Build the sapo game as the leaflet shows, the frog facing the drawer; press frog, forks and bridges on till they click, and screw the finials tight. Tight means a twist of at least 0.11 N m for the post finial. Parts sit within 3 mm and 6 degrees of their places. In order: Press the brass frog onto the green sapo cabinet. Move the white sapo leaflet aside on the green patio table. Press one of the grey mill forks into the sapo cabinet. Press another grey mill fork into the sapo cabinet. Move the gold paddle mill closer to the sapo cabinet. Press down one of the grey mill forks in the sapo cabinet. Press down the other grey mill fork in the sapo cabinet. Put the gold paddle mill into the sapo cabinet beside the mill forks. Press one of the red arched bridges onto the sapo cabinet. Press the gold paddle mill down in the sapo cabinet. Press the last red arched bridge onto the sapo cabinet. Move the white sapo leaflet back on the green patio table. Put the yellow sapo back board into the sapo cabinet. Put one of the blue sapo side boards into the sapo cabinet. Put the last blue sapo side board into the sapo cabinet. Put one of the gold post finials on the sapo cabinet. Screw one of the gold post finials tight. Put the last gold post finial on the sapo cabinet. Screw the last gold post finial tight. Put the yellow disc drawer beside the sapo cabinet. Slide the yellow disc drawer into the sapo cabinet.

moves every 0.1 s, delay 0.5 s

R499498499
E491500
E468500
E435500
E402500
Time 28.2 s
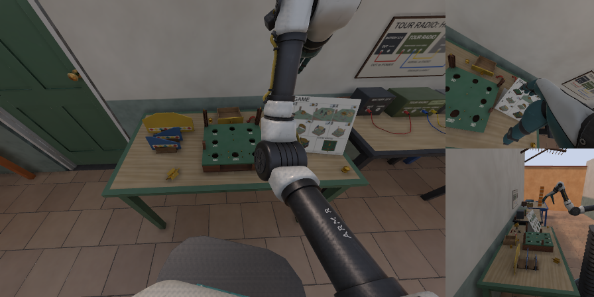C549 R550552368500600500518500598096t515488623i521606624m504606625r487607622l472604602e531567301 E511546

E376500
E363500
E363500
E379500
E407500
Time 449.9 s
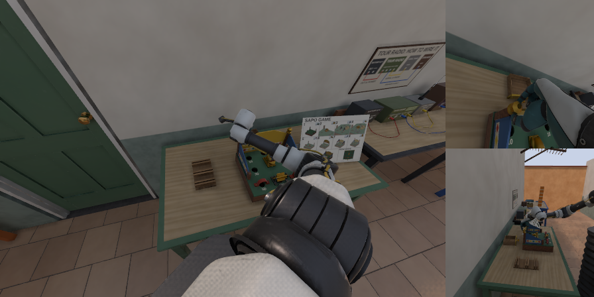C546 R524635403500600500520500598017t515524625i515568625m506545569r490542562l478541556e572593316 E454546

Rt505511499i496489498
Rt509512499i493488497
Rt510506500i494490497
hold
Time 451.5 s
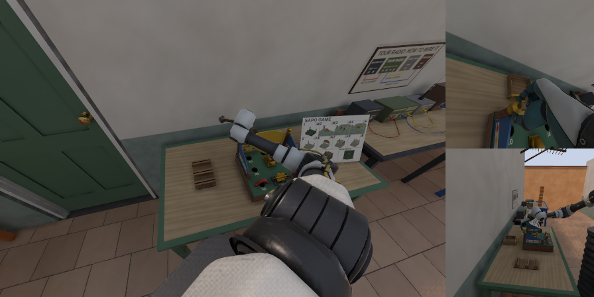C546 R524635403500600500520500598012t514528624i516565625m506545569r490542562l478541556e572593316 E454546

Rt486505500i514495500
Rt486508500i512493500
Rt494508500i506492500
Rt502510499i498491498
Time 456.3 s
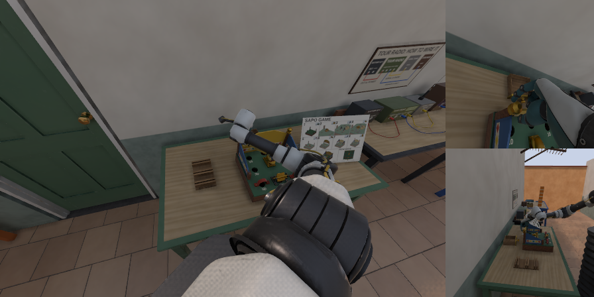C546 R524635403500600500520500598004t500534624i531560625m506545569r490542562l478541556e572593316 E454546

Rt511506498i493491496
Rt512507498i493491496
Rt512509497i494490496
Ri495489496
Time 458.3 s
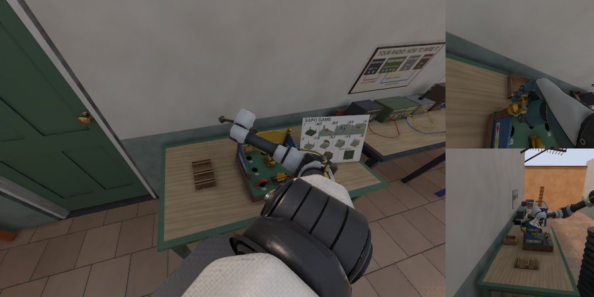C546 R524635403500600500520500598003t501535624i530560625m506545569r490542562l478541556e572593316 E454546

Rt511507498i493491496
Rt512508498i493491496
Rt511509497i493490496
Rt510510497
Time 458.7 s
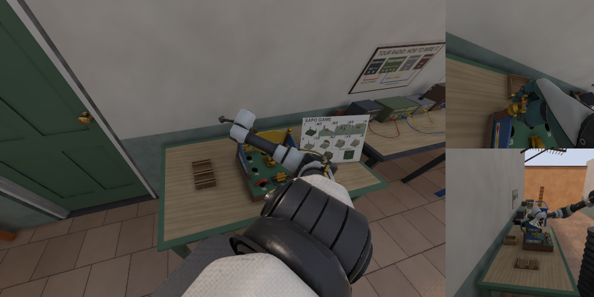C546 R524635403500600500520500598005t503533624i527561626m506545569r490542562l478541556e572593316 E454546

Rt508511497
Rt503498500i498501500
Rt502495500i499504500
Rt500496500i501504500
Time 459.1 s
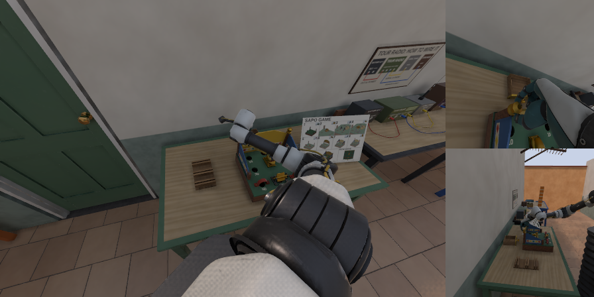C546 R524635403500600500520500598011t509529625i520564626m506545569r490542562l478541556e572593316 E454546

Rt494498500i506501500
Rt488502500i512498500
Rt485506500i514494500
Rt489508500i510492500
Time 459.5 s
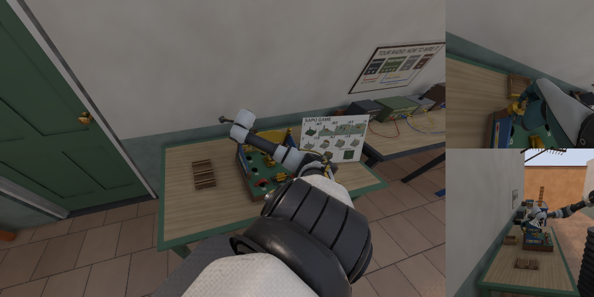C546 R524635403500600500520500598015t515526625i515567626m506545569r490542562l478541556e572593316 E454546

Rt497509499i503491499
Rt505511499i496489498
Rt509512499i493488497
Rt509506500i493490497
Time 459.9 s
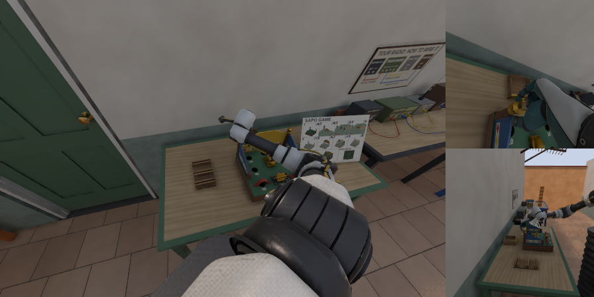C546 R524635403500600500520500598015t504526625i527566626m506545569r490542562l478541556e572593316 E454546

Rt509506500i494491497
Rt510506499i494491496
Rt511506498i494491496
Rt511506498i493491496
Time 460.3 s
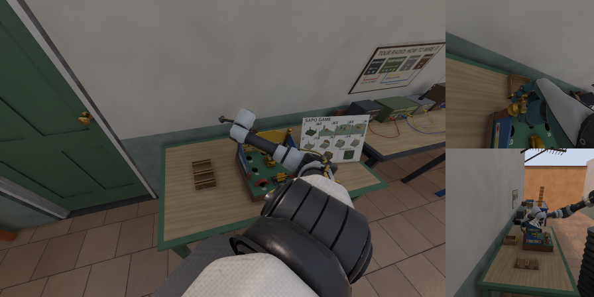C546 R524635403500600500520500598003t501535624i530560626m506545569r490542562l478541556e572593316 E454546

Rt511507497i493490496
Rt511509497i493490496
Rt510510497
Rt509511497i497488497
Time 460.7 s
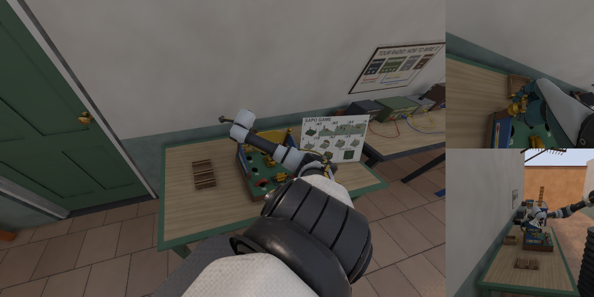C546 R524635403500600500520500598006t504532625i526562626m506545569r490542562l478541556e572593316 E454546

Rt503499500i498500500
Rt501496500i499503500
Rt500496500i500504500
Rt496497500i503502500
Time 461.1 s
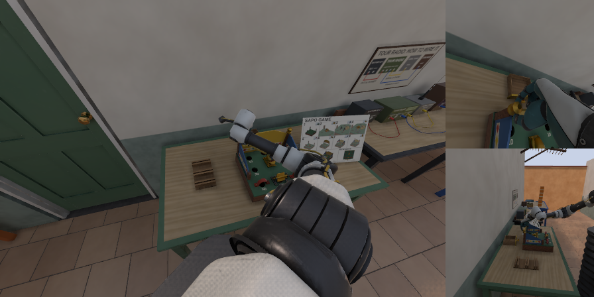C546 R524635403500600500520500598012t512528624i517565626m506545569r490542562l478541556e572593316 E454546

Rt490501500i510499500
Rt485505500i514495500
Rt486508500i513493500
Rt494508500i506492499
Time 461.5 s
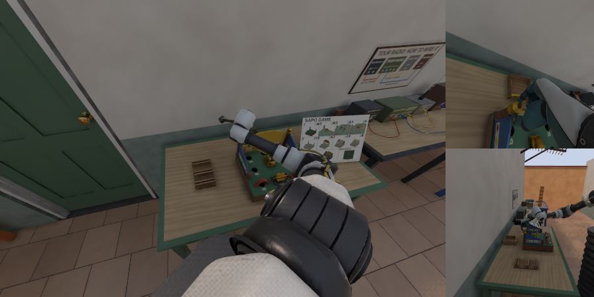C546 R524635403500600500520500598017t515525624i515568626m506545569r490542562l478541556e572593316 E454546

Rt503510499i498490498
Rt509512499i494488497
Rt510507499i493490497
hold
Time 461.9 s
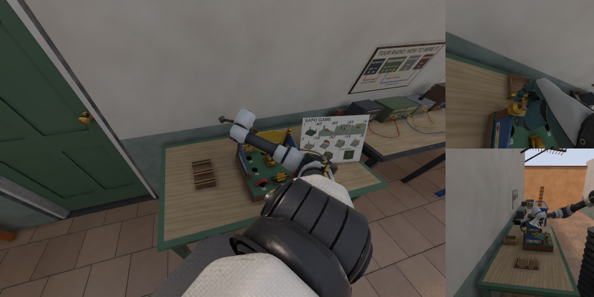C546 R524635403500600500520500598014t502526625i528566626m506545569r490542562l478541556e572593316 E454546

Rt510505499i494491497
Rt510506499i494491497
Rt511507498i493491496
Rt511508498i493491496
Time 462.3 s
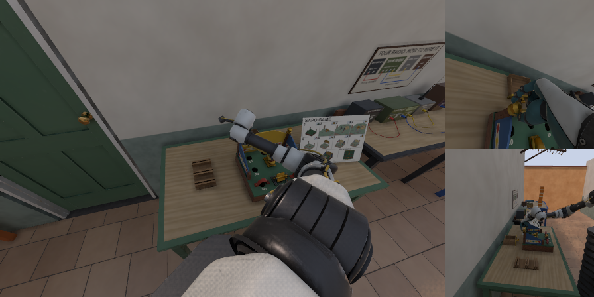C546 R524635403500600500520500598002t501535624i530560626m506545569r490542562l478541556e572593316 E454546

Rt511508497i493490496
Rt510510497i494489496
Rt509511497
Rt504500500i497500500
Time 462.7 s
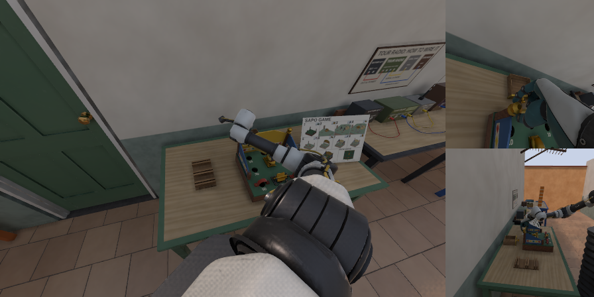C546 R524635403500600500520500598007t505531625i525562626m506545569r490542562l478541556e572593316 E454546

Rt502498500i499502500
Rt501495500i499504500
Rt499496499i502503499
Rt493499500i507501500
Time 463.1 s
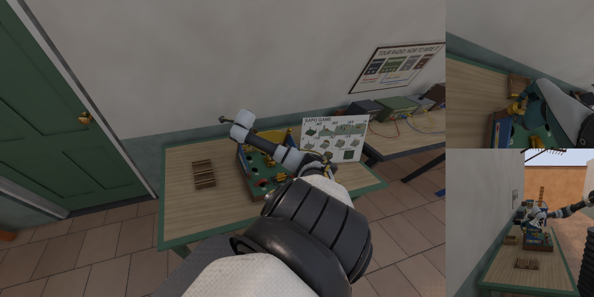C546 R524635403500600500520500598012t513528625i516565626m506545569r490542562l478541556e572593316 E454546

Rt487504500i513497500
R500499499t485507500i514493500
Rt490508500i509492500
Rt499509500i501491499
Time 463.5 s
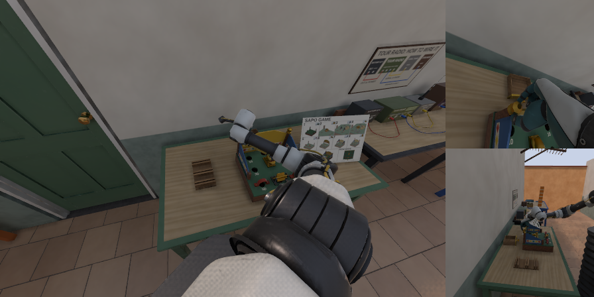C546 R524635403500600500520500598018t515524625i516568626m506545569r490542562l478541556e572593316 E454546

Rt507511499i495489497
Rt510512498i493488496
Rt509506499i494490497
Ri494491497
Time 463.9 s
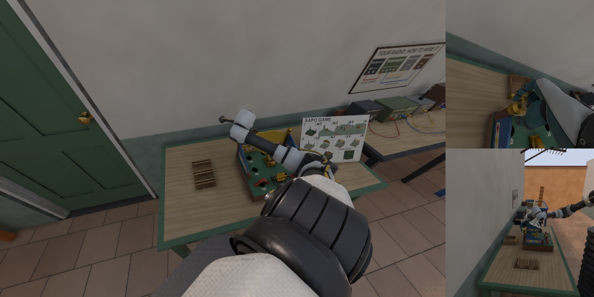C546 R524635403500600500520500598010t499529625i531563626m506545569r490542562l478541556e572593316 E454546

Rt509505499i493491497
Rt510505499
Rt511506498i493491496
Rt511508497i493490496
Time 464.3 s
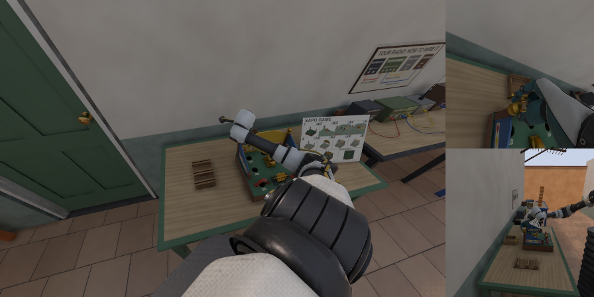C546 R524635403500600500520500598002t502535624i530560626m506545569r490542562l478541556e572593316 E454546

Rt511509497i493490496
Rt510510497i495489496
R499498499
Rt502499500i498501500
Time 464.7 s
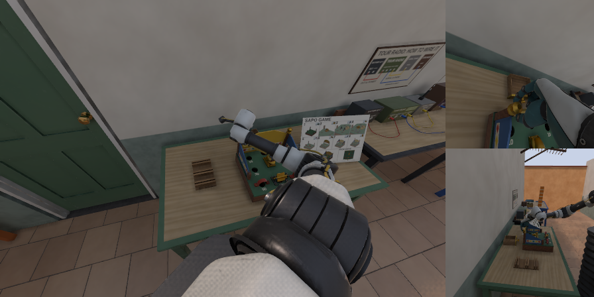C546 R524635403500600500520500598008t506531625i525563626m506545569r490542562l478541556e572593316 E454546

Rt501496500i499504500
Rt500496500i500504500
Rt495497500i505502500
Rt489501500i511498500
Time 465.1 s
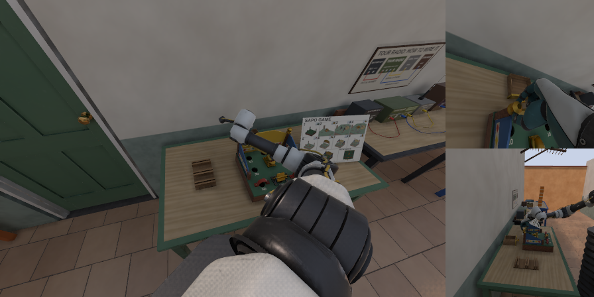C546 R524636403500600500520500598012t514528625i516565625m506545569r490542562l478541556e572593316 E454546

Rt485506500i514494500
Rt487508500i512493500
Rt496509499i505492499
Rt504511499i497490498
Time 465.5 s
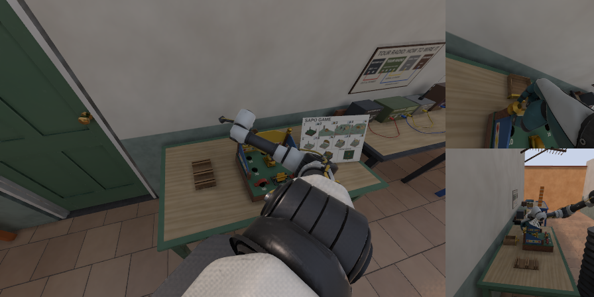C546 R524635403500600500520500598018t514524625i516569626m506545569r490542562l478541556e572593316 E454546

Rt509512499i493488497
Rt509506500
Rt509505499i494491497
Rt509504499
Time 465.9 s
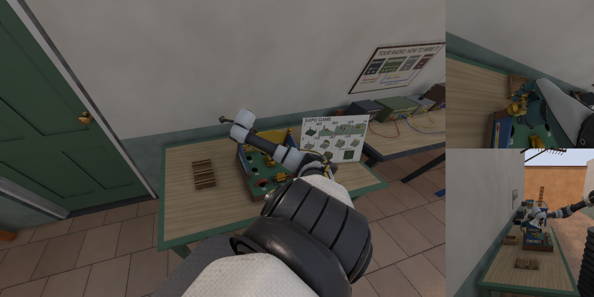C546 R524635403500600500520500598007t498531625i532561626m506545569r490542562l478541556e572593316 E454546

Rt510504499i494492497
Rt510505498i493491496
Rt511506498i493491496
Rt511508497i493490496
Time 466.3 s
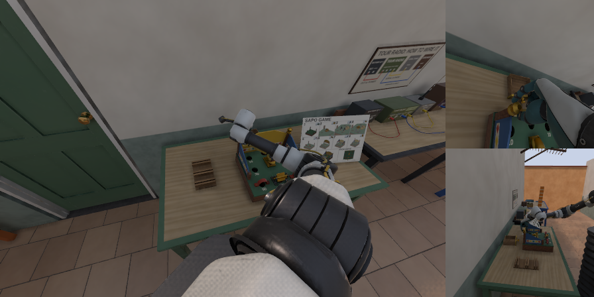C546 R524635403500600500520500598002t503535624i529560626m506545569r490542562l478541556e572593316 E454546

Rt511510497i495489496
Ri496489497
Rt504499500i497500500
Rt502497500i498503500
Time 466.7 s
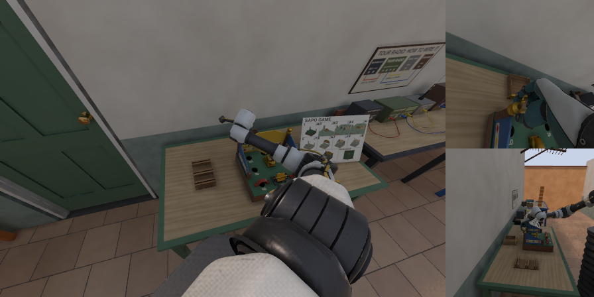C546 R524635403500600500520500598009t507530624i523564626m506545569r490542562l478541556e572593316 E454546

Rt502495500i500504500
Rt498497500i503503500
Rt492500500i509500500
Rt486504500i513496500
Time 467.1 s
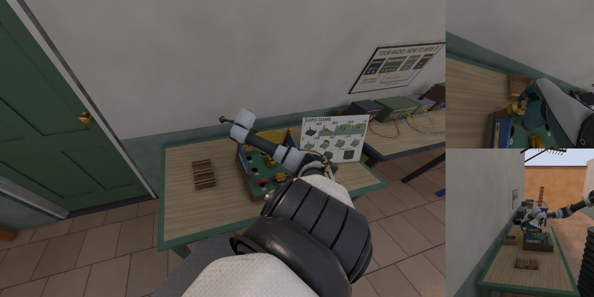C546 R524635403500600500520500598012t514528624i515565626m506545569r490542562l478541556e572593316 E454546

Rt485507500i513493500
Rt492508500i507492499
Rt501510499i500491498
Rt508512499i495489497
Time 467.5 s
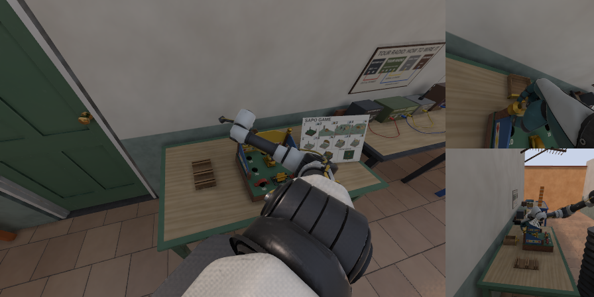C546 R524635403500600500520500598018t512524625i519569626m506545569r490542562l478541556e572593316 E454546

Rt509511499i493488497
Rt509505500i494490498
Rt509505499i494491497
Rt510505499i494491497
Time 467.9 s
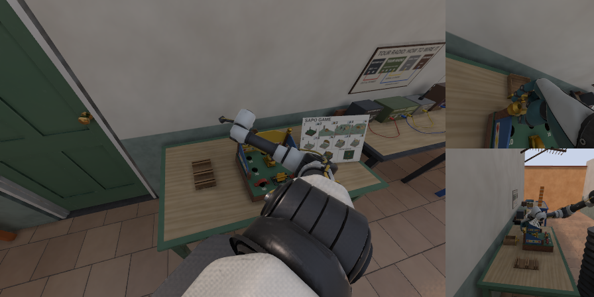C546 R524635403500600500520500598005t499532625i531561625m506545569r490542562l478541556e572593316 E454546

Rt510506498i493491496
Rt511507498i493491496
Rt512508497i493490496
Rt511509497i494490496
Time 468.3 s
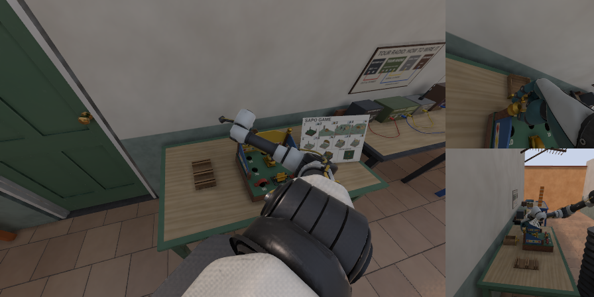C546 R524635403500600500520500598004t503534625i528561626m506545569r490542562l478541556e572593316 E454546

Rt510510497
Ri498489497
Rt503498500i498501500
Rt502495500i499504500
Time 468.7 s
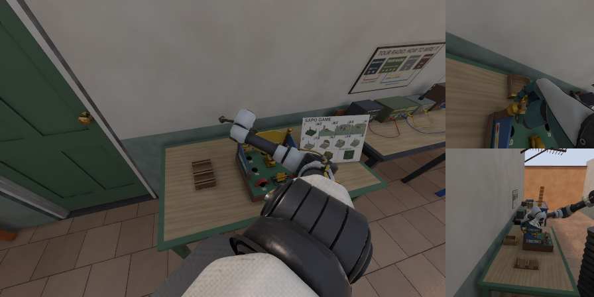C546 R524635403500600500520500598010t508529625i521564626m506545569r490542562l478541556e572593316 E454546

Rt500496500i501504500
Rt494498500i506502500
Rt488502500i512498500
Rt485506500i514494500
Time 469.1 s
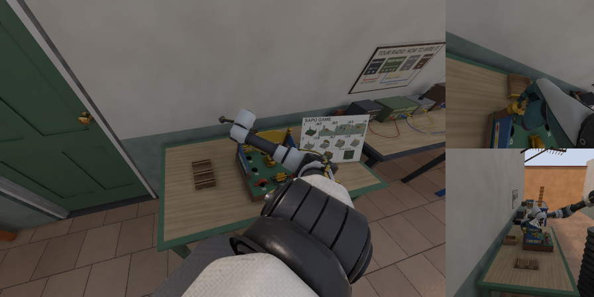C546 R524636403500600500520500598013t514527624i515565626m506545569r490542562l478541556e572593316 E454546

Rt489508500i510492500
Rt497509500i503491499
Rt505511499i496489498
Rt509512499i493488497
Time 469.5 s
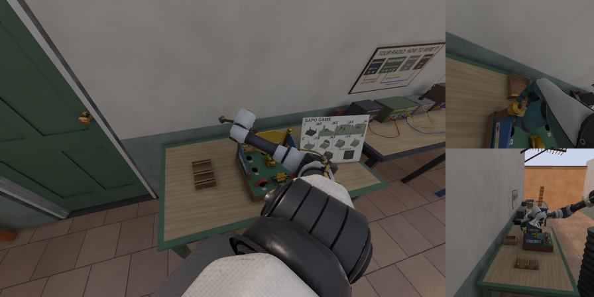C546 R524635403500600500520500598018t509524625i522568626m506545569r490542562l478541556e572593316 E454546

Rt509506499i493490497
Rt509505500i494491497
Rt510505499i494491496
Rt510506498i494491496
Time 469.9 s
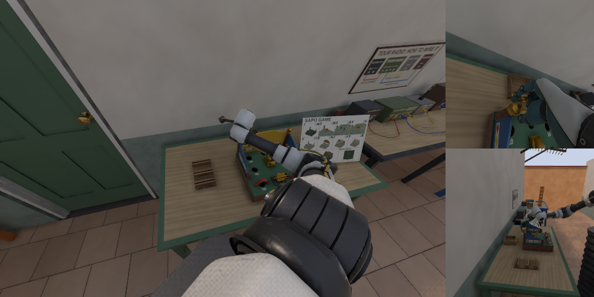C546 R524635403500600500520500598005t499532625i531560626m506545569r490542562l478541556e572593316 E454546

Rt511507498i493491496
Rt511508497i493490496
Rt511509497i494490496
Rt510510497i495489496
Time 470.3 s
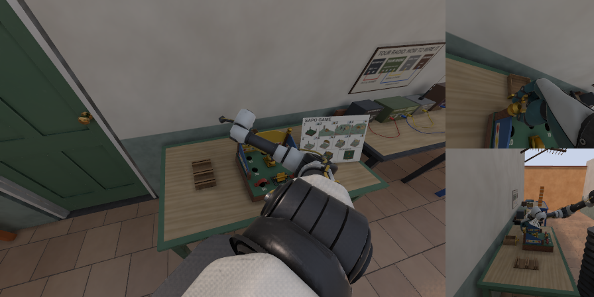C546 R524635403500600500520500598005t503533625i527561626m506545569r490542562l478541556e572593316 E454546

Rt509511497
Rt504499500i498500500
Rt502496500i499503500
Rt501496500i500504500
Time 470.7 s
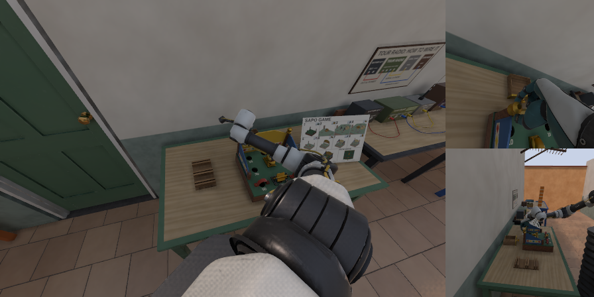C546 R524636403500600500520500598011t510529624i520565626m506545569r490542562l478541556e572593316 E454546

Rt497497500i504503500
Rt490501500i510500500
Rt485505500i514495500
Rt486508500i513492500
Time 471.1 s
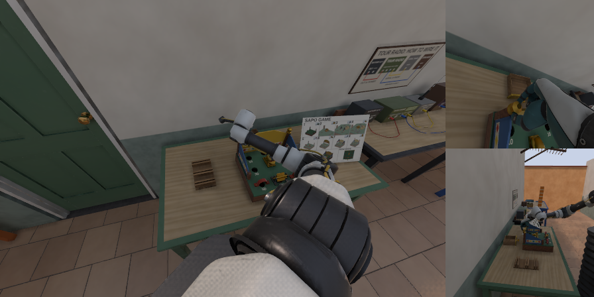C546 R524635403500600500520500598015t515526625i515566626m506545569r490542562l478541556e572593316 E454546

Rt494508499i506492499
Rt502510499i498490498
Rt508512499i493489497
Rt510507500
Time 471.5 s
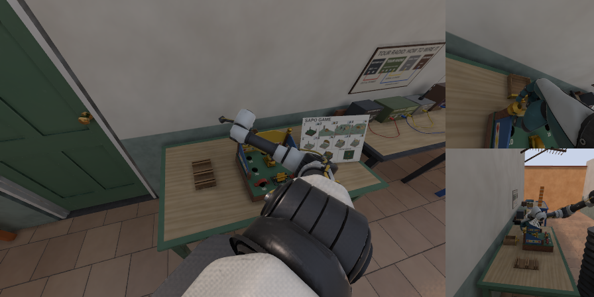C546 R524635403500600500520500598016t506525625i525567626m506545569r490542562l478541556e572593316 E454546

hold
Rt509505499i494491497
Rt510506499
Rt511506498i493491496
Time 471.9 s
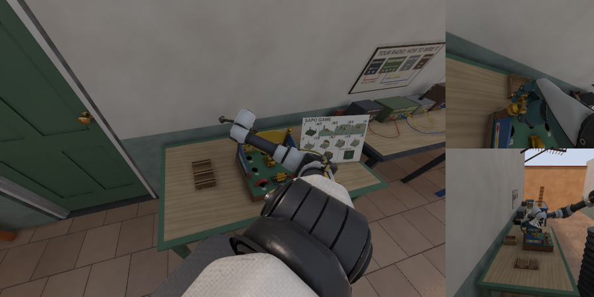C546 R524635403500600500520500598003t501535624i530560625m506545569r490542562l478541556e572593316 E454546

Rt512507498i493491496
Rt512508497i493490496
Rt511510497i494489496
Rt509511497i496489497
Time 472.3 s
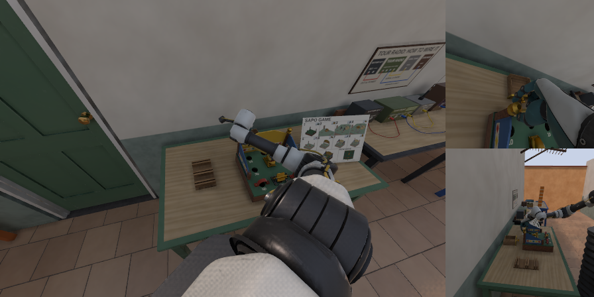C546 R524635403500600500520500598006t504533624i527562626m506545569r490542562l478541556e572593316 E454546

Rt504500500i496500500
Rt502498500i498502500
Rt501495500i499504500
Rt499496499i502503499
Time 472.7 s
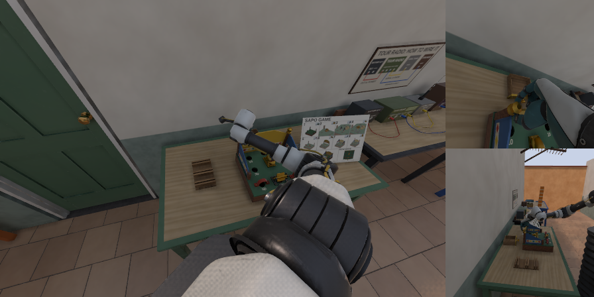C546 R524635403500600500520500598011t512528625i519564626m506545569r490542562l478541556e572593316 E454546

Rt492499500i507501500
Rt487504500i513497500
Rt485507500i514493500
R499499499t491508500i509492500
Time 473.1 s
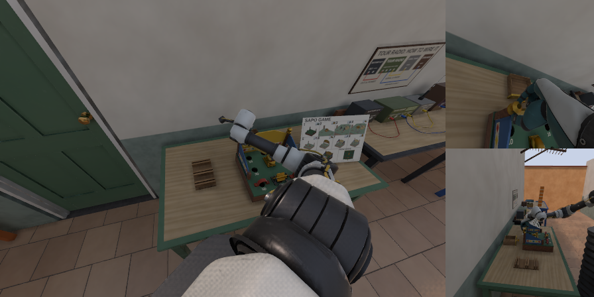C546 R524635403500600500520500598016t515525625i515567626m506545569r490542562l478541556e572593316 E454546

Rt499509500i501491499
Rt507511499i495489497
Rt509512499i493488497
Rt509506499i494490497
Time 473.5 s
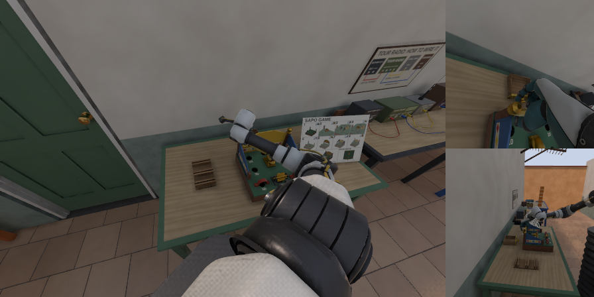C546 R524635403500600500520500598014t502527625i528566626m506545569r490542562l478541556e572593316 E454546

Rt509505499i494491497
Rt510505499i494491497
Rt510506498i493491496
Rt511507498i493491496
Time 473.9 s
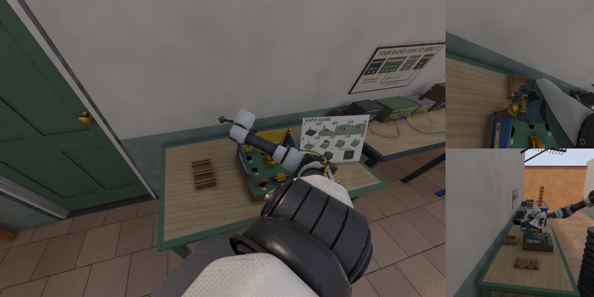C546 R524636403500600500520500598003t501535624i530560626m506545569r490542562l478541556e571594316 E454546

Rt511508498i493491496
Rt511509497i494490496
Rt510511497i495489497
hold
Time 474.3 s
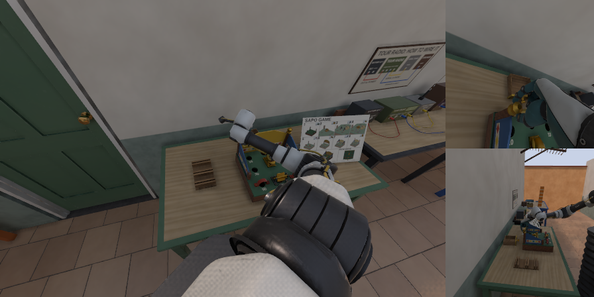C546 R524636403500600500520500598007t505532624i526562626m506545569r490542562l478541556e571593316 E454546

Rt503499500i498501500
Rt501496499i499504499
Rt500495499i501504499
Rt495497500i505502500
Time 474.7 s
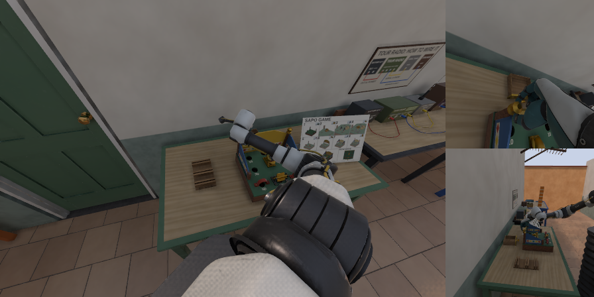C546 R524636403500600500520500598012t513528625i517565626m506545569r490542562l478541556e571593316 E454546

Rt489501500i511498500
Rt485506500i514494500
Rt487508500i512493500
Rt495509500i504492499
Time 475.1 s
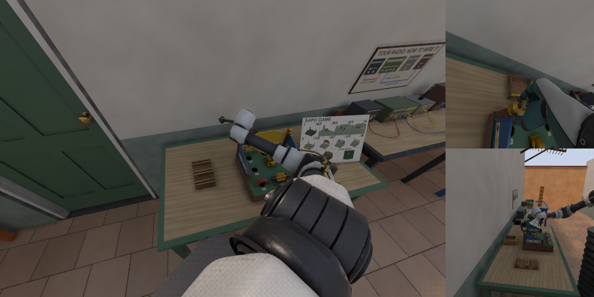C546 R524636403500600500520500598017t515525624i515568625m506545569r490542562l478541556e571593316 E454546

Rt504511499i497490498
Rt509512499i493488497
Rt510507500i494490498
Rt509505500i494491498
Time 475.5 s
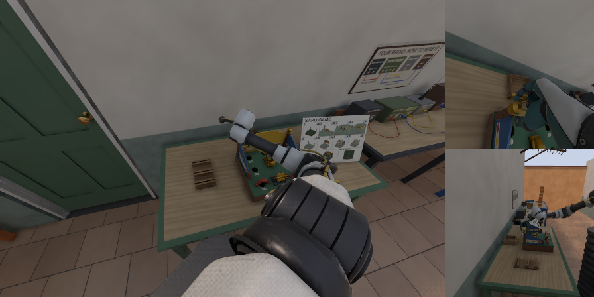C546 R524636403500600500520500598011t500528624i530564625m506545569r490542562l478541556e571593316 E454546

Rt509505499i494491497
Rt510505498i494491496
Rt510506498i493491496
Rt511507498i493491496
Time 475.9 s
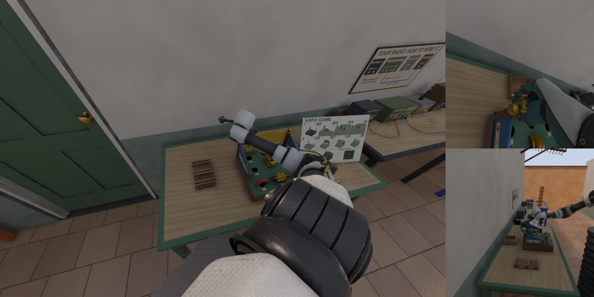C546 R524636403500600500520500598002t501536624i530560625m506545569r490542562l478541556e571594316 E454546

Rt511509497i493490496
Rt511510497i495489496
Ri496489497
Rt504499500i497500500
